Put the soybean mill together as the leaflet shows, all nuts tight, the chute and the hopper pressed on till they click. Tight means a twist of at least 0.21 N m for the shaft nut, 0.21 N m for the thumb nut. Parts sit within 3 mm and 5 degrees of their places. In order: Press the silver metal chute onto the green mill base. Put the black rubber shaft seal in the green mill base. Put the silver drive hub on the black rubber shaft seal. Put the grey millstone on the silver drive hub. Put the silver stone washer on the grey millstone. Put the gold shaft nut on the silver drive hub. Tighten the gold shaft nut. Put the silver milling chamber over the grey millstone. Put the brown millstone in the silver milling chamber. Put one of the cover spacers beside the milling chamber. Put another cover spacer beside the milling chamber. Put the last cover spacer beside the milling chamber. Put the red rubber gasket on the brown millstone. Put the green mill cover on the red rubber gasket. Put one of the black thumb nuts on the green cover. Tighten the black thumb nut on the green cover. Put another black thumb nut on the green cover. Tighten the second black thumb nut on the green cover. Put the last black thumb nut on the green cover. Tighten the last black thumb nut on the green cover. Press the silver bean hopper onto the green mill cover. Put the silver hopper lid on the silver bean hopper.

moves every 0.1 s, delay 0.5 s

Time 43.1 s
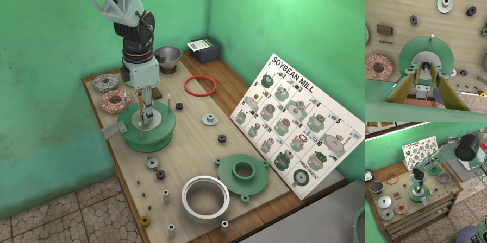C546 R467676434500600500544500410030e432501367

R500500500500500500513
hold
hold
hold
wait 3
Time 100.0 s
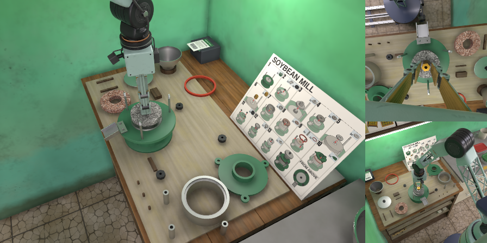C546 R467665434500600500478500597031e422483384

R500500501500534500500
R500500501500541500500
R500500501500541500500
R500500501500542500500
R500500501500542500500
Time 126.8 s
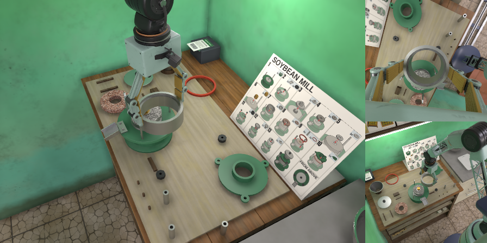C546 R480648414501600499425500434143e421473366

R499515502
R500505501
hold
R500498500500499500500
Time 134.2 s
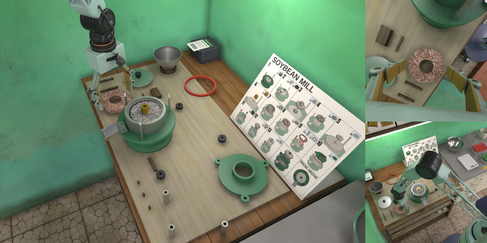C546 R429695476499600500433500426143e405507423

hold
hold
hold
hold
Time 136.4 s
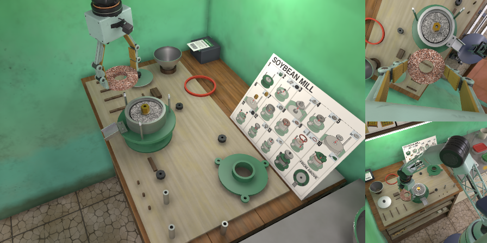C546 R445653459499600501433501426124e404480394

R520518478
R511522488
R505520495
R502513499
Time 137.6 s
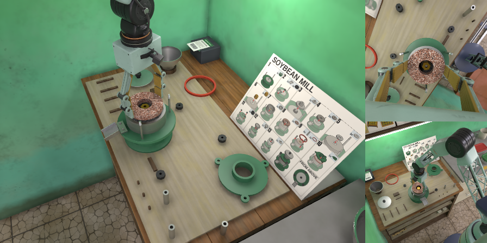C546 R467663434500600500433500426124e421482383

R500504500
R500504500
R500505499
R500505499
R500505499
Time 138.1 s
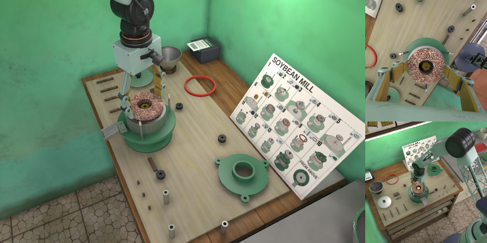C546 R467664434500600500433500426124e422482384

R499504500
R499504500
R500499500
hold
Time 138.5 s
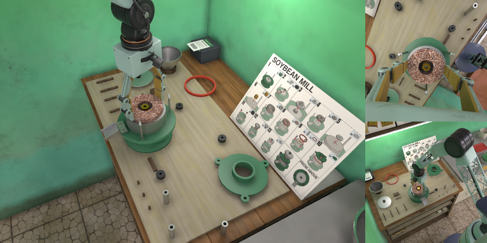C546 R467666434500600500433500426124e423484385

hold
hold
hold
hold
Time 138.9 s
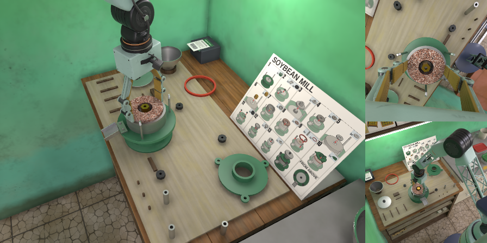C546 R467668434500600500433500426124e423484386

R500500500500500500515
R500500500500500500514
hold
hold
hold
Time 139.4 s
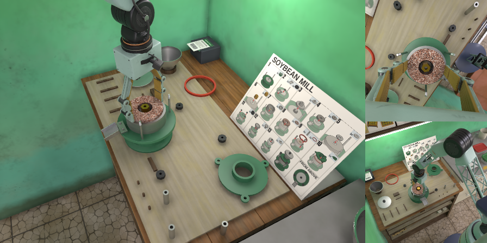C546 R467668434500600500433500426124e423484385

hold
hold
hold
R500484498500501500500
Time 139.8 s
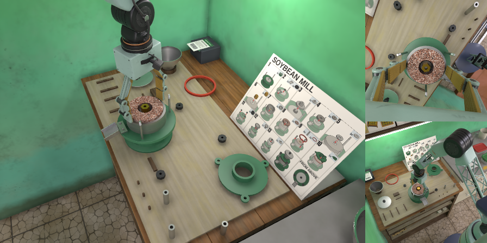C546 R467668434500600500433500426138e423484385

R500468494500502500500
R504461480500506500500
R509470466500512500500
R514483454499516501500
R515492448499518501468
R516503446499518500500
R516510445499518500460
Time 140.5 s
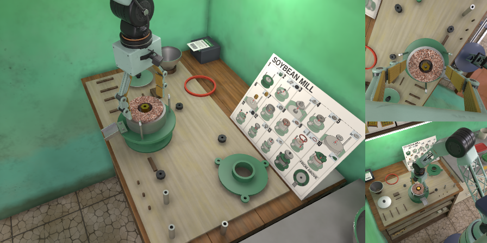C546 R467661433500600500432500427138e420480382

R514517446499518500460
R515525448498517500460
R514530449498516500500
R514531450498516499500
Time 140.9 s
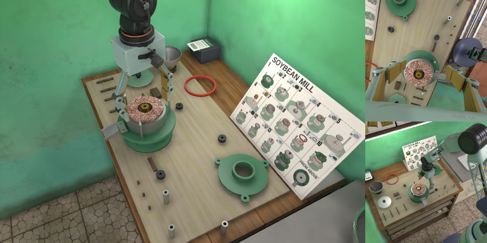C546 R472652415500600501418501443138e420473368

R513530452498516499460
R512528455498515499460
R511525461498513499460
R508521467498511499460
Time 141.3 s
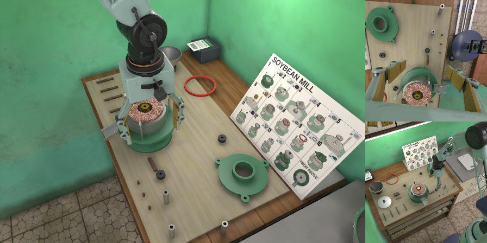C546 R478659393499600502406500465138e428473358

R505515477498508499460
R504510486498505499466
R502505494
R501501498
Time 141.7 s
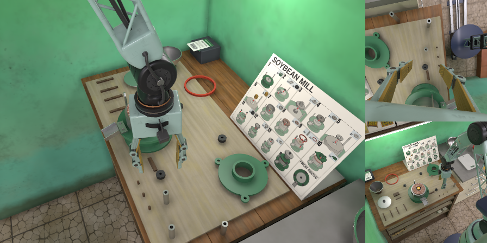C546 R484671373499600502401500488096e441479350

hold
hold
R501508500
R501517499
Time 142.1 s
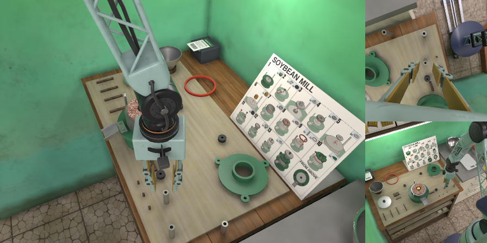C546 R487678363500600501400500500041e448483346

R501521499
R500519500
R500514501
R501510501
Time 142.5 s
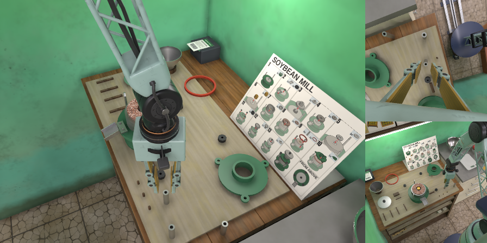C546 R487678363500600500400500500035e448483346

R501504500
hold
R500500500500500500471
hold
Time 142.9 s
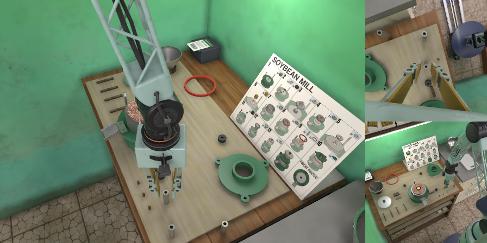C546 R487685362500600500400500500035e454488349

hold
hold
hold
hold
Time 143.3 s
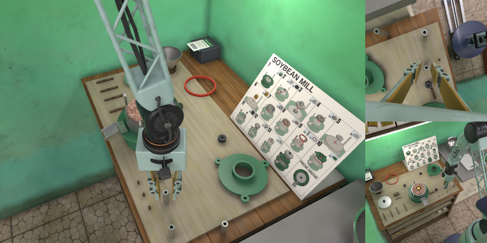C546 R487688362500600500400500500035e456490350

hold
hold
R498486505
R495472511
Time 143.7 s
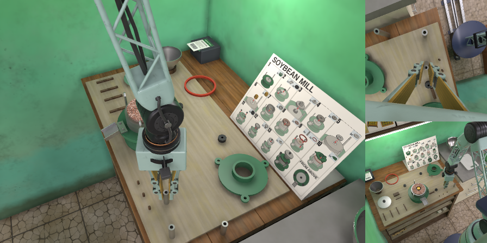C546 R487688363500600500400500500017e456490350

R489463522500501500500
R487464531500502500500
R484465537500502501500
R483464539500502501500
R483464539501502502500
R482464538501502502500
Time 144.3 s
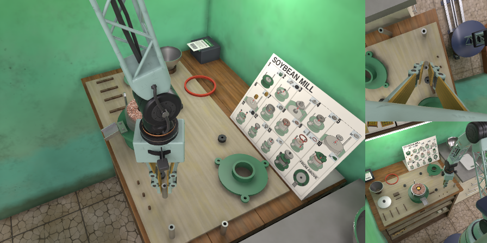C546 R486680366501600500400501501017e451486349

R482464537501502502500
R482466537501502501500
R482467538501502501500
R482470539501502502500
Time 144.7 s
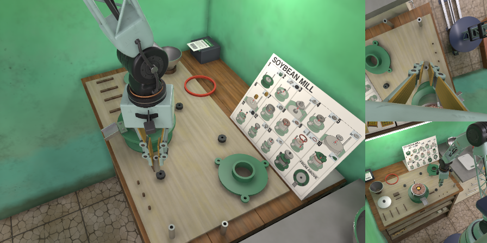C546 R479665381502600499400502504017e435476354

R484479536501502502500
R487491530
R492501519
R497507509
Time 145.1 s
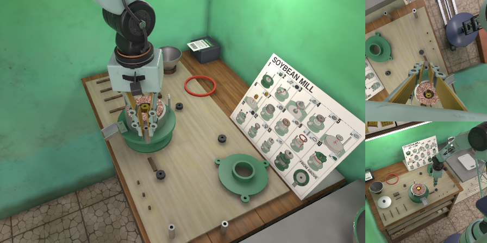C546 R472650396502600499400502507017e420468357

hold
hold
R500500499
hold
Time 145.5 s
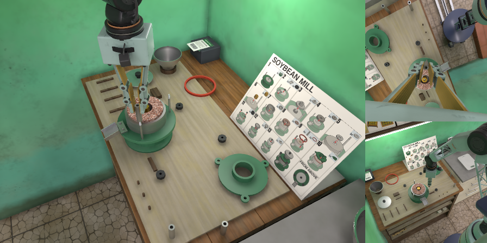C546 R466643410501600499400501509017e411466361

hold
hold
R500501500
R501504500500500499500
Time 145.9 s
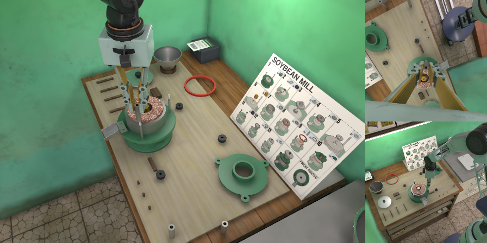C546 R465644411500600500400500509017e412467362

R501505500
R500506500
R500505500500500499500
R501506500
R500505500
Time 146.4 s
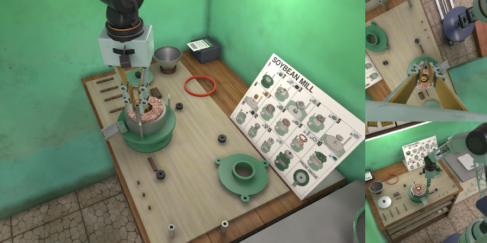C546 R465645411500600500400500509017e412467362

R500506500
R500506500
R500506500
R500506500
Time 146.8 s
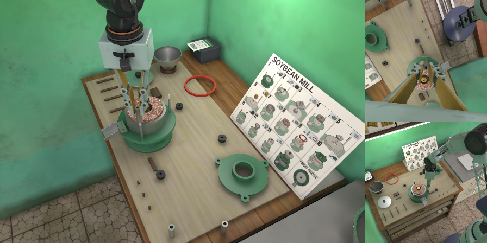C546 R466647411501600500400501509017e413468363

R500506500
R501506500
R500500500
hold
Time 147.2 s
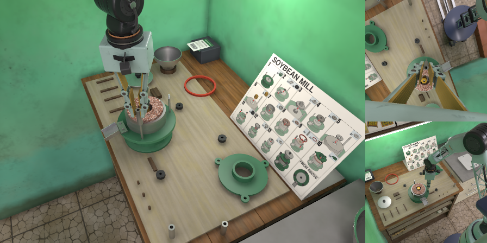C546 R466650411502600500400502509017e414469365

hold
hold
hold
hold
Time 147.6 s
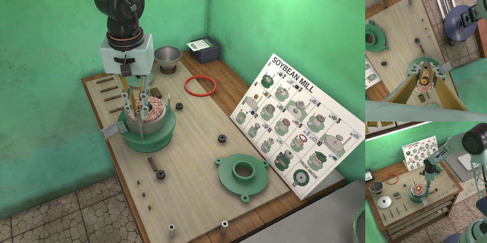C546 R466651411501600500400501509017e415470365

R500500499
R500501498
hold
R500502499
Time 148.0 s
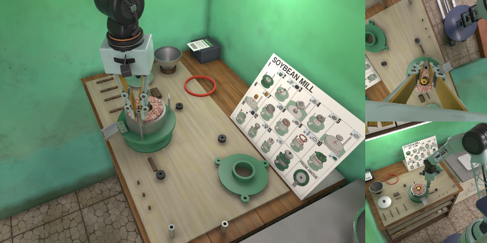C546 R466651411502600500400502509017e415470365

R500502500
R500503500
R499502500500500500500
hold
hold
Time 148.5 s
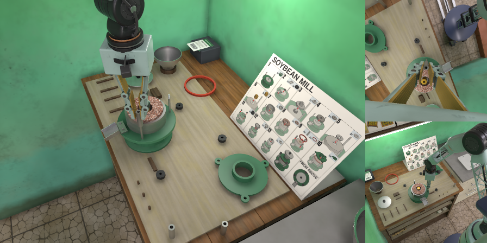C546 R466651411502600500400502509017e415469365

hold
hold
R500509500
R500518500
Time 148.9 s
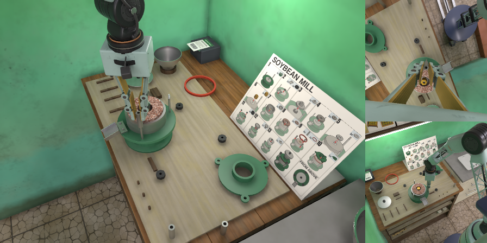C546 R465652411501600500400501509017e415470366

R501525500
R501525500
R501523500
R501520500
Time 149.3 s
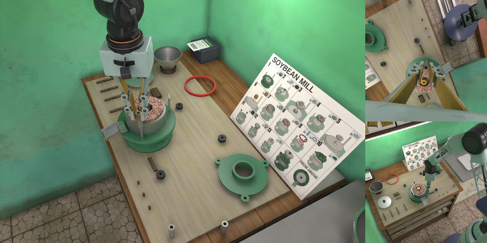C546 R465652411501600500400501509017e415470366

R500514499
R500509499
R500504499
hold
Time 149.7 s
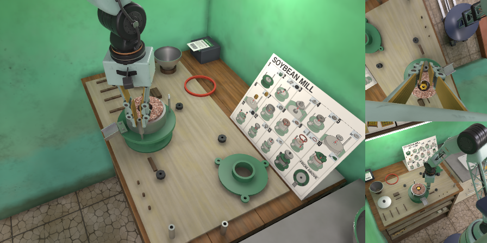C546 R466661411501600500400501509017e421475370

hold
R500501499500500500514
R500501499500500500513
hold
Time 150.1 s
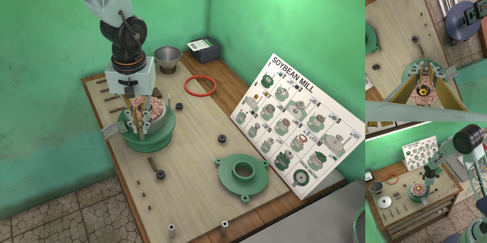C546 R466668411502600501400501509017e424478374

hold
R500499501
hold
hold
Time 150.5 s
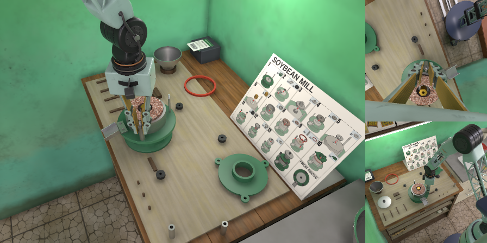C546 R466668411501600501400501509022e425479374

hold
R500485499
R501469497500499500500
R503459488500493500500
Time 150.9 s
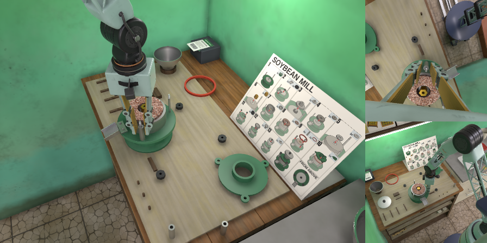C546 R466668411501600501400501509030e425479374

R507464479500485500500
R512483467499476501500
R514503458499471501506
R517516455499468501500
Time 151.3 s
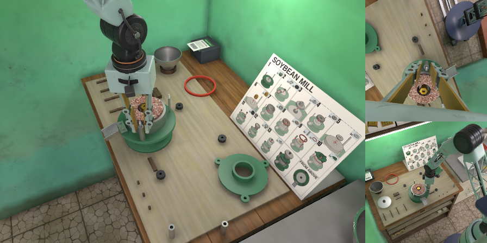C546 R466665411502600501400501509030e424477373

R516517455499468500500
R514516455499468500500
R515518455498468499500
R515518454498468499500
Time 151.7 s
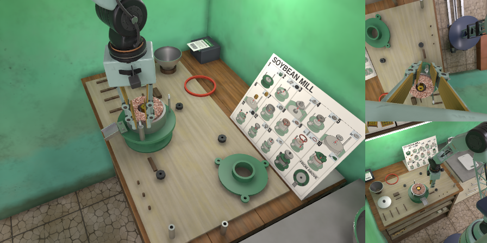C546 R469653400502600501401502483030e418469361

R515517454498469499500
R516518454498469499500
R515518454498469499500
R514517454498468499500
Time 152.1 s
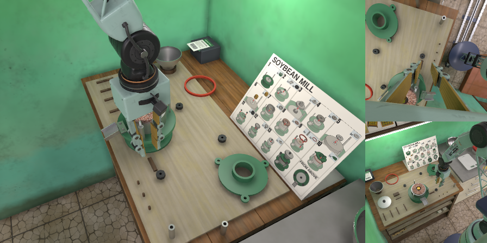C546 R476660382500600502420501440036e427471353

R515518454498468499500
R517517455498468499500
R515516461498472499500
R511513468498478499500
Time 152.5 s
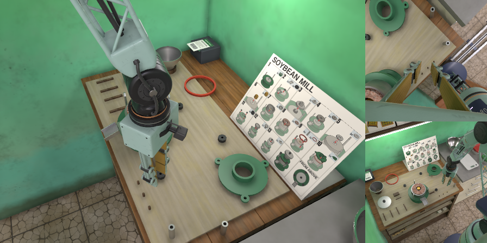C546 R482668362499600502456502410036e438474344

R507509478498485498500
R505505486498490498500
R503503494498495499500
hold
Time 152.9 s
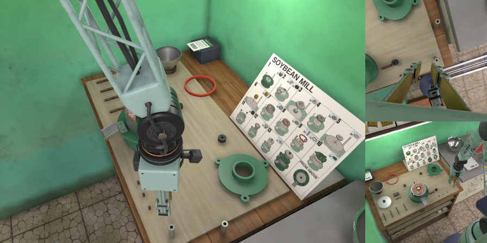C546 R489675344499600502501502400036e448479333

hold
hold
R500508500
R501516501
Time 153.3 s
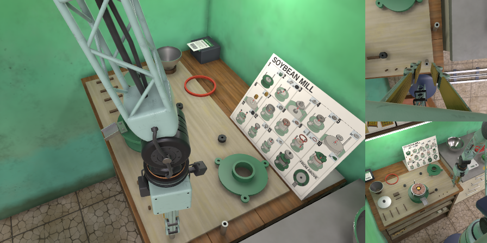C546 R492678335500600502522502402036e453482327

R502520501
R500517500
R499513500
R500509500
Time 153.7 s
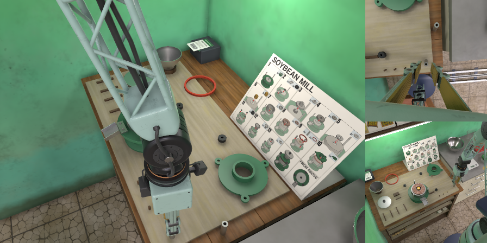C546 R492679335500600500522500402036e454482327

R500505500
hold
hold
R500499500500500500471
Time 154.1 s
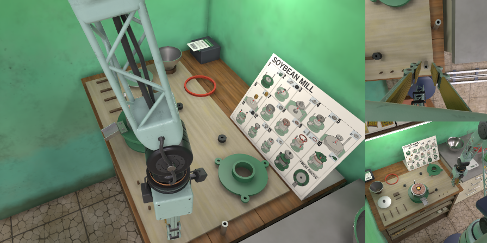C546 R492686335500600500522500402036e459488329

hold
hold
hold
hold
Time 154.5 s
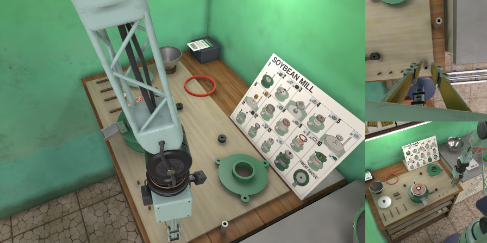C546 R492688335500600500522500402036e461490329

hold
hold
hold
R500489507
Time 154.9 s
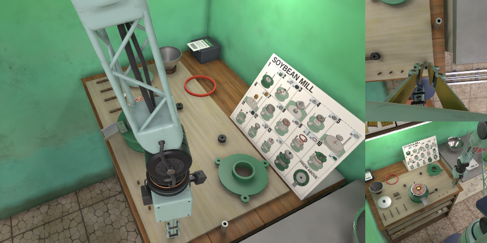C546 R492688335500600500522500402016e461489329

R499478517500499500500
R498471535499497500500
R499474550500496500500
R498475559500496501500
R498475560501496501500
R497475560502496501500
R498476560502496501500
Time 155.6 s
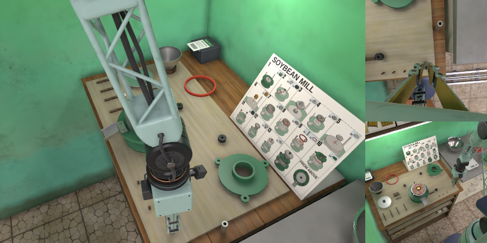C546 R492683338500600500522500402015e457486331

R497476560502496500500
R497478561502496501500
R496478560502496501500
R497477560502495501500
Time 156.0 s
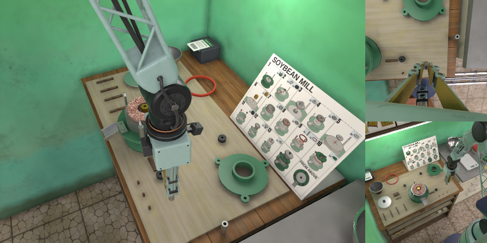C546 R491672361500600498528498404015e445480344

R497477560503495501500
R498478560503496501500
R498480560502496501500
R498480559502496500500
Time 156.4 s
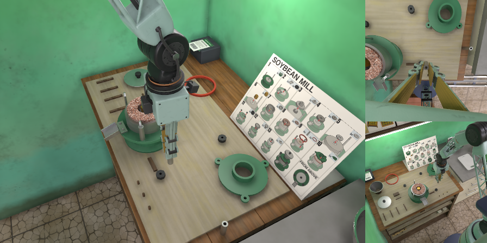C546 R490662386501600498533498406015e436477356

R499480556502496500500
R499481551502497500500
R500487543502497500500
R500495534
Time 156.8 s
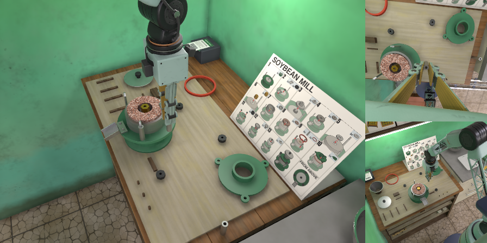C546 R489652411500600498539498408015e428477366

R500503520502498500500
R500508508
R500507501
hold
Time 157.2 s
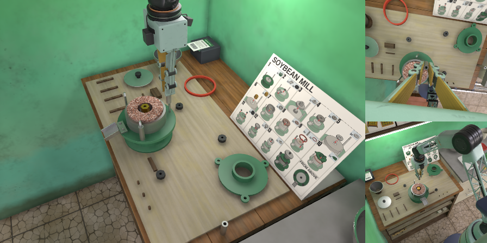C546 R488643434500600498544498410015e424479376

hold
hold
hold
R500502501
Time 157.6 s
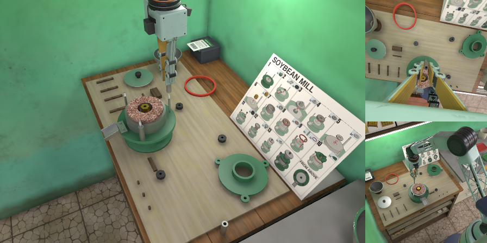C546 R487643444500600499546499411015e424482381

R500503501
R500505501
R499505500
R499506500
R500506499
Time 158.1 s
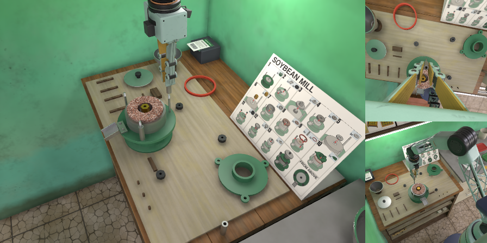C546 R487644444500600500546500411015e424482380

R500506499
R500506500
R500506500
R500506500
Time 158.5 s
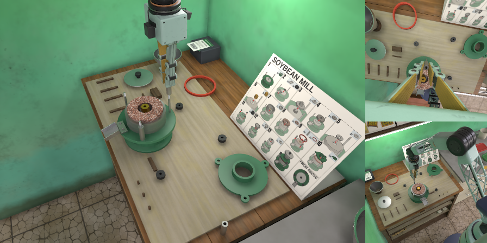C546 R487646444500600500546500411015e425483381

R500506500
R500506500
R500506500
R500504500
